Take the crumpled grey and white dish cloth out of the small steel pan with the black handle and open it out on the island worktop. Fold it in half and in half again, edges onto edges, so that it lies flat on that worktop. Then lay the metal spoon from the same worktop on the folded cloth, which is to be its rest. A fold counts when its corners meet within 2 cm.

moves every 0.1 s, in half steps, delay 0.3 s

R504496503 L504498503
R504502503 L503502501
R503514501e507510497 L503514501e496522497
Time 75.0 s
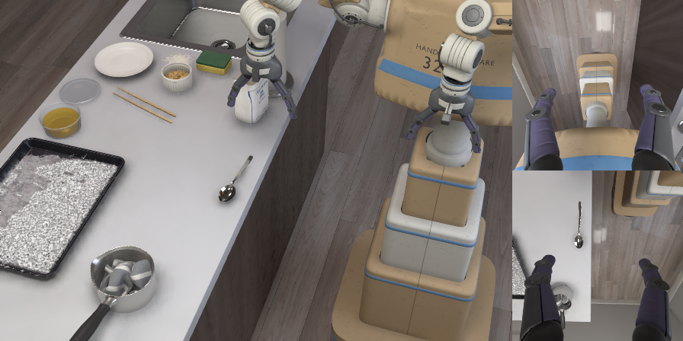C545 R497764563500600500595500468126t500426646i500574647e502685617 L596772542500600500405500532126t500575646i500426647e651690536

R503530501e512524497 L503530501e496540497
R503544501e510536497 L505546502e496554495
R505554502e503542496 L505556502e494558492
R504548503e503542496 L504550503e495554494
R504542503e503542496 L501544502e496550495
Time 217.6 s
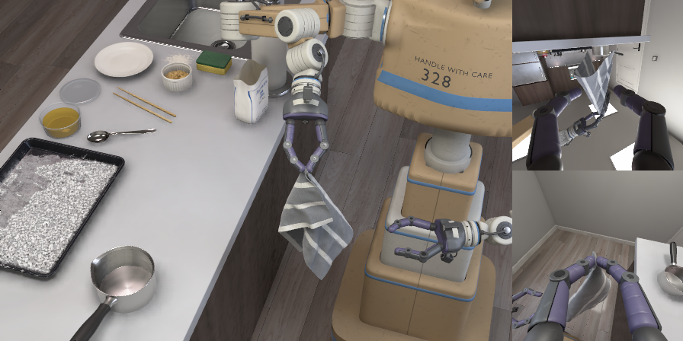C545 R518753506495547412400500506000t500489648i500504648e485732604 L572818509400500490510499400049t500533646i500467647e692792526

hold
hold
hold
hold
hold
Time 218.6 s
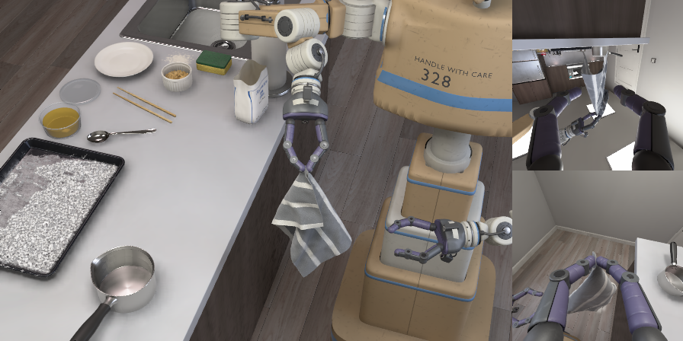C545 R518753506495547412400500506000t500489648i500504648e485732604 L572818509400500490510500400049t500533646i500467647e692792526

hold
hold
hold
hold
hold
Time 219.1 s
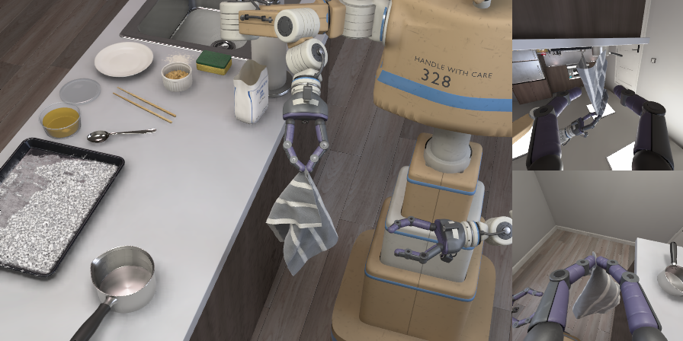C545 R518753506495547412400500506000t500489648i500504648e485732604 L572818509400500490510500400049t500533646i500467647e692792526

hold
hold
hold
hold
hold
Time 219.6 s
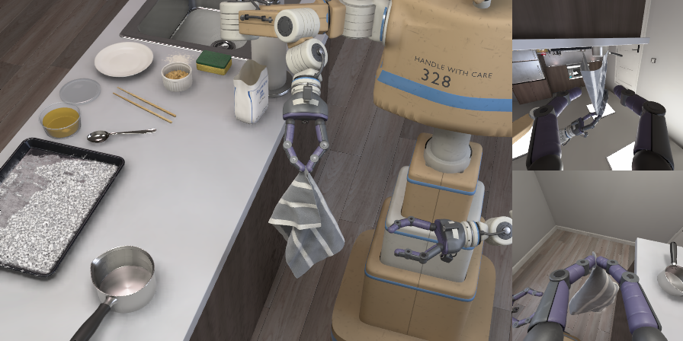C545 R518753506495547412400500506000t500489648i500504648e485732604 L572818509400500490510500400049t500533646i500467647e692792526

hold
hold
hold
hold
hold
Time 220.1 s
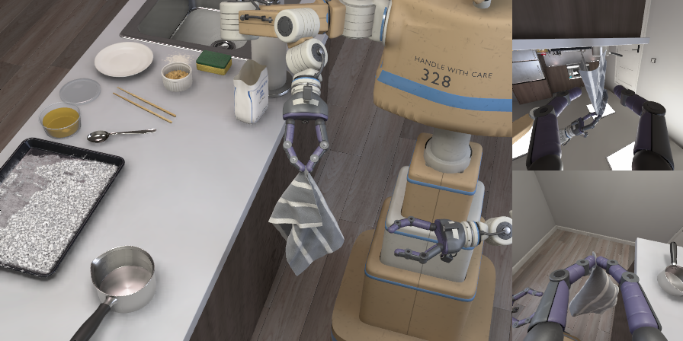C545 R518753506495547412400500506000t500489648i500504648e485732604 L572818509400500490510500400049t500533646i500467647e692792526

hold
hold
hold
hold
hold
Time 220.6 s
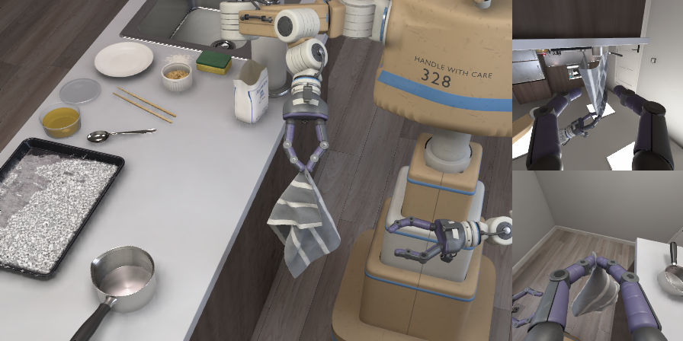C545 R518753506495547412400500506000t500489648i500504648e485732604 L572818509400500490510500400049t500533646i500467647e692792526

hold
hold
hold
hold
hold
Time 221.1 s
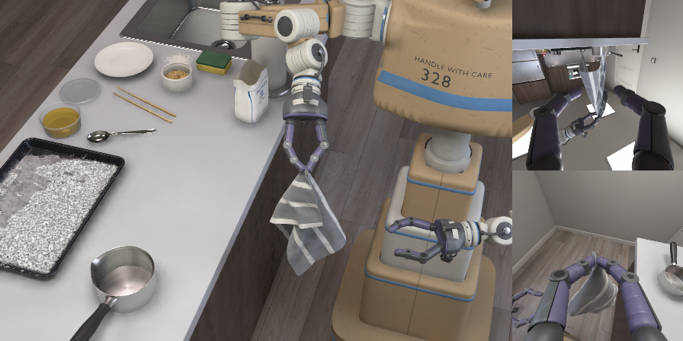C545 R518753506495547412400500506000t500489648i500504648e485732604 L572818509400500490510500400049t500533646i500467647e692792526

hold
hold
hold
hold
hold
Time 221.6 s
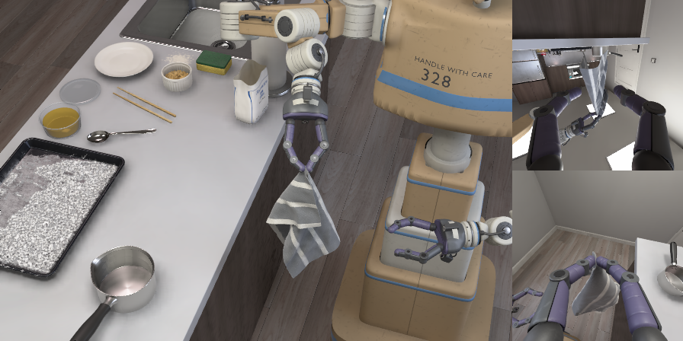C545 R518753506495547412400500506000t500489648i500504648e485732604 L572818509400500490510500400049t500533646i500467647e692792526

hold
hold
hold
hold
hold
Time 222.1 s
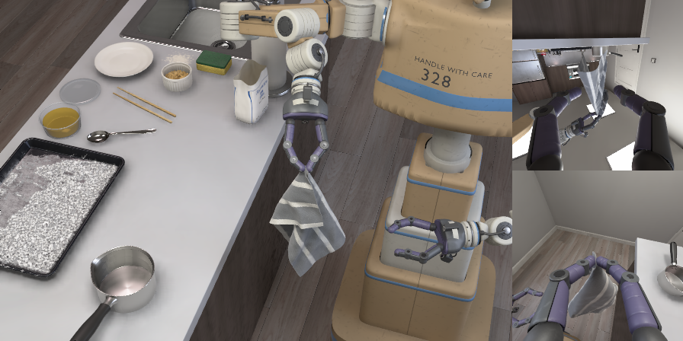C545 R518753506495547412400500506000t500489648i500504648e485732604 L572818509400500490510500400049t500533646i500467647e692792526

hold
hold
hold
hold
hold
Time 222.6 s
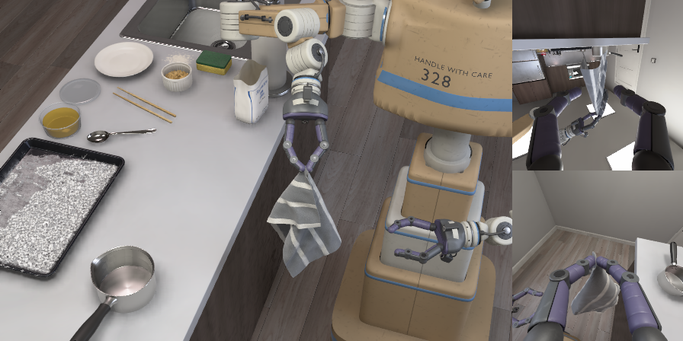C545 R518753506495547412400500506000t500489648i500504648e485732604 L572818509400500490510500400049t500533646i500467647e692792526

hold
hold
hold
hold
hold
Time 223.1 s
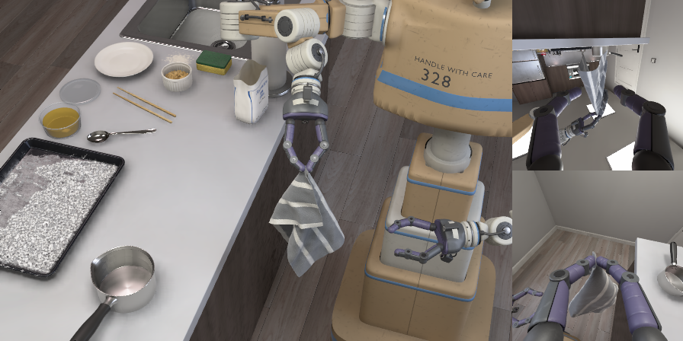C545 R518753506495547412400500506000t500489648i500504648e485732604 L572818509400500490510500400049t500533646i500467647e692792526

hold
hold
hold
hold
hold
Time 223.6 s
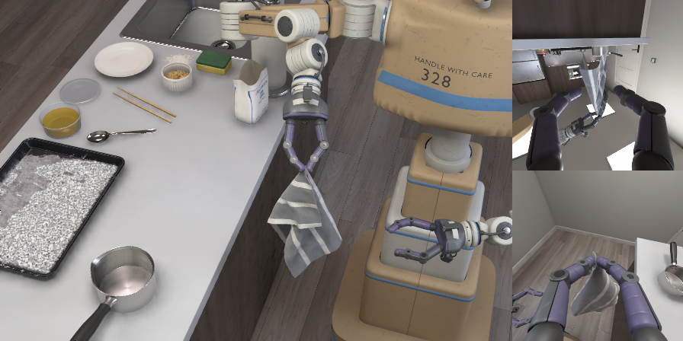C545 R518753506495547412400500506000t500489648i500504648e485732604 L572818509400500490510500400049t500533646i500467647e692792526

hold
hold
hold
hold
hold
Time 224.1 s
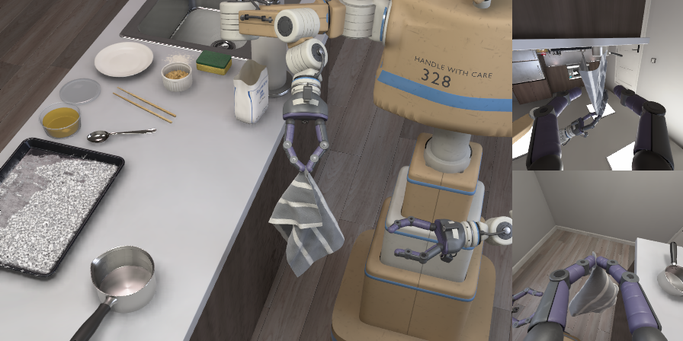C545 R518753506495547412400500506000t500489648i500504648e485732604 L572818509400500490510500400049t500533646i500467647e692792526

hold
hold
hold
hold
hold
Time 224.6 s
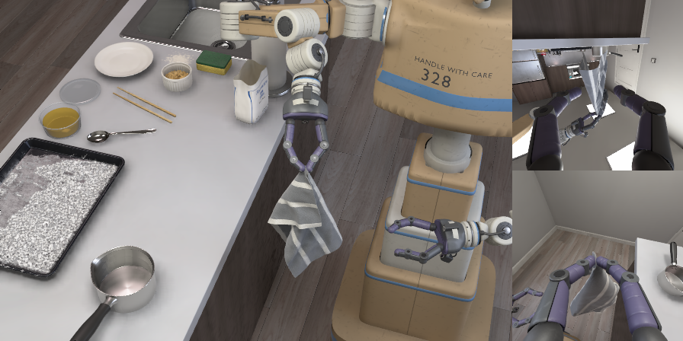C545 R518753506495547412400500506000t500489648i500504648e485732604 L572818509400500490510500400049t500533646i500467647e692792526

hold
hold
hold
hold
hold
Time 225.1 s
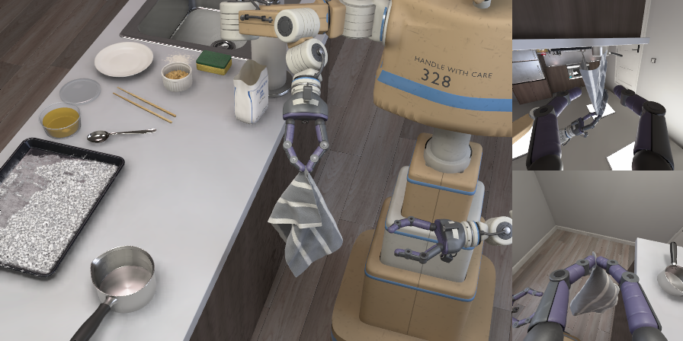C545 R518753506495547412400500506000t500489648i500504648e485732604 L572818509400500490510500400049t500533646i500467647e692792526

hold
hold
hold
hold
hold
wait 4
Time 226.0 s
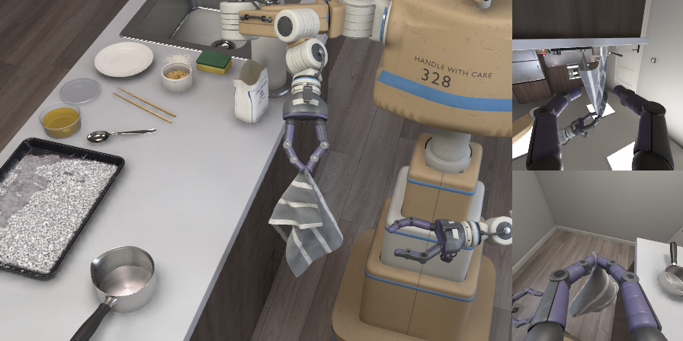C545 R518753506495547412400500506000t500489648i500504648e485732604 L572818509400500490510500400049t500533646i500467647e692792526

R505494502 L504496503505500502500t500499500i500501500e496496497
R507492501 L506492504512500506500t500491498i500513497
R510488502 L512488506520502510500t500496500i500505500
R515484504 L514488506528504513500t500488497i500516496
R520478504 L515486508534504515500t500501500i500498501
R521474503 L515484508535502517500t500503501i500496501
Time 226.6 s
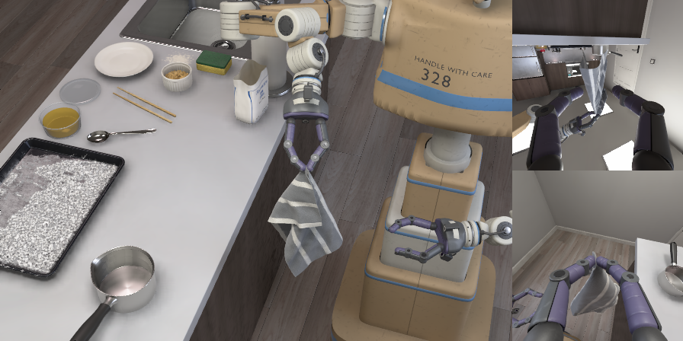C545 R518753506495547412400500506000t500489648i500504648e485731604 L573817509400498491509508401036t500527645i500474645e692793526

R521472503e511474486 L515484508535502518500
R524470504e513464489 L515484508537504518500
R525470506e514458493 L515484508537504518500
R527468505e516458492 L515482508535504517500
R528466502e519456493 L516484510535504517500
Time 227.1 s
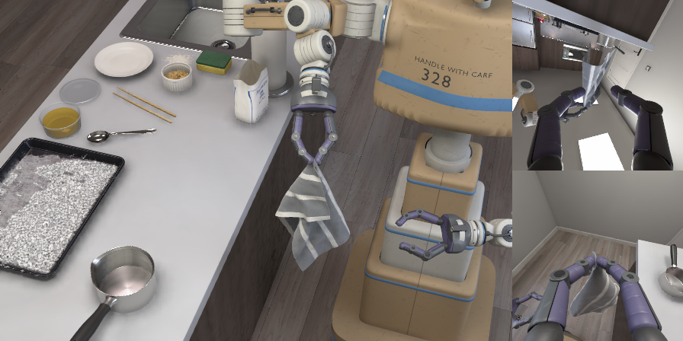C545 R522748506495547412400500506000t500489648i500504648e487728601 L576814511401488491504536407039t500528646i500473646e695796530

R529466504e520456495 L515484508536504516500
R529466504e521458497 L510484506535504517500
R529466504e521458497 L503482507535506517500
R526468503e521460499 L496482506535510517500
R524470504e521462501 L492480506533512518500
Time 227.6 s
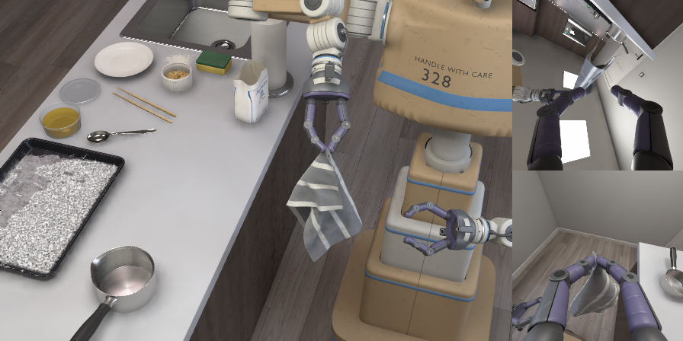C545 R529739507495547412400500506000t500489648i500504648e492714600 L579809512404476489492566425040t500529646i500472646e697801536

R522474505e520470499 L489480505533514518500
R521474503 L487478506533514518500
R519478502 L487480506533514518500
R515480504e513482498 L487480506535514517500
R511486504e511482504 L487480506533514518500
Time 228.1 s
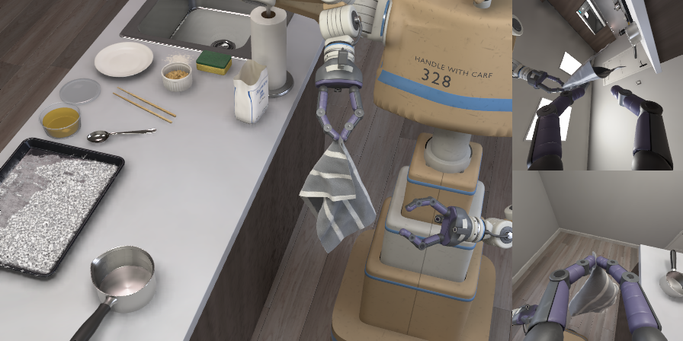C545 R534733507495547412400500506000t500489648i500504648e496706601 L577805513407466490476581447040t500529646i500472646e693804539

R508490503e509488505 L487480506533512518500
L489482505532512516500
L489480505529512515500
R504496503 L494484505521510512500
L497490504515506508500
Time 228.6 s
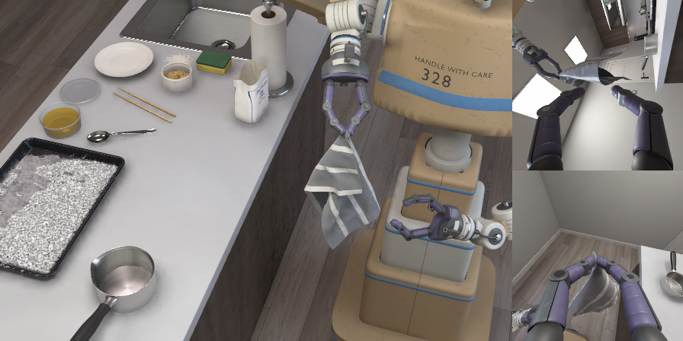C545 R537730507495547412400500506000t500489648i500504648e499702601 L573800515412454489457588480040t500529646i500472646e685808544

L499494503
L501496502
L503496501500500500500
hold
hold
